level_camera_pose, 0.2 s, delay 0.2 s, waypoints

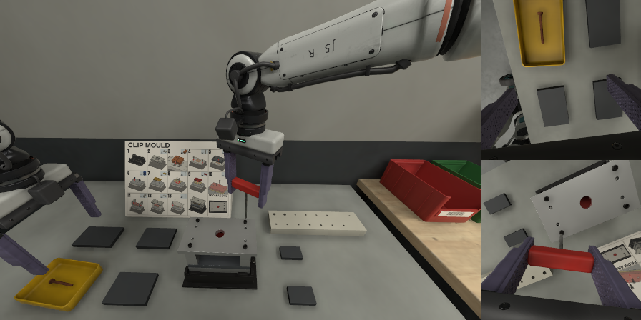R 15 273 294, 0 100 0, -83 0 55, 75. L -400 349 231, 0 100 0, 3 0 100, 128. Base. Camera 526, 0 51 86, 100 0 0
R504568323500600500417500555075 L400587308500600500503500600128 B500500500

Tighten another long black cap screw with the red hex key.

R500563321500600500400500509065
